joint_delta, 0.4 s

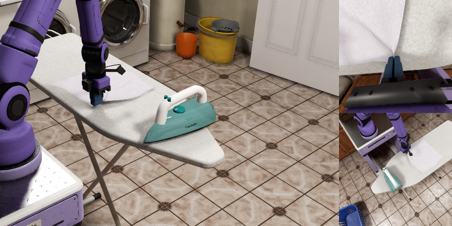R joints -18 38 6 128 -13 15 31, 660 106 914, 0 0 -100, 7 -100 0, 2. Camera -276 -1259 1881, 59 62 -52, 74 -67 4

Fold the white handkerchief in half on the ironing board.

R431439498452515620548498
